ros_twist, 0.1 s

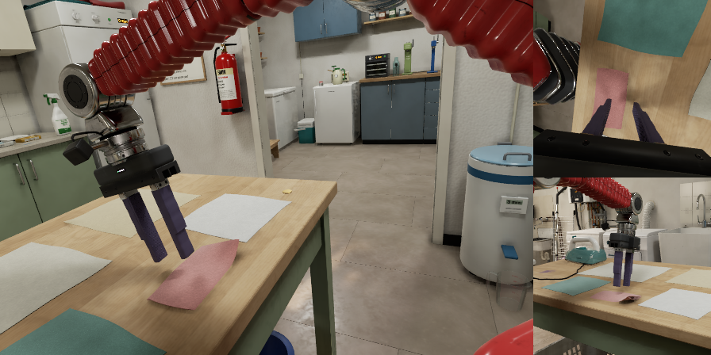R 451 477 898, -17 -19 -97, 64 72 -25, 50. Camera -51 454 1163, 91 -28 -32, -33 -94 -11

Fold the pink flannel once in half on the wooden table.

twist: {linear: {x: 0.002, y: -0.015, z: 0.016}, angular: {x: 0.05, y: -0.08, z: 0.00}}
gripper: {position: 0.050}
